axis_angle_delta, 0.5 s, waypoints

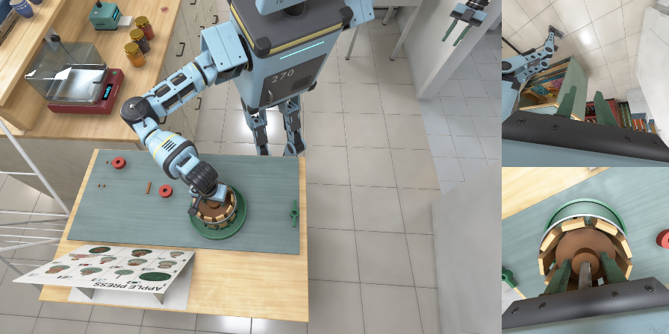R 388 -477 128, 0 0 -100, -62 -79 0, 55. L 234 640 248, 20 -44 -88, 92 38 2, 34. Base. Camera 765 -473 1051, -43 16 -89, 44 90 -4

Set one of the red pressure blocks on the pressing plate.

right position: 0.0 0.0 3.4
left position: 0.0 0.0 0.0
base: 0.0 0.0 0.0
